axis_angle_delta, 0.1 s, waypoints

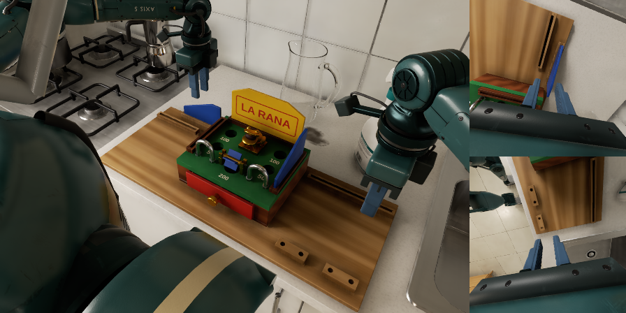R 405 -281 1119, 0 0 -100, 100 0 0, 22. L 590 200 1048, 0 0 -100, 100 7 0, 30. Base. Camera 18 -277 1515, 61 39 -69, 55 -83 2

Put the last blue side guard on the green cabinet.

right position: 0.0 0.0 0.0; rotation: 0.98 -0.11 0.14 0.2
left position: 1.6 2.4 -2.4; rotation: 0.00 0.02 -1.00 3.6
base: 0.0 0.0 0.0
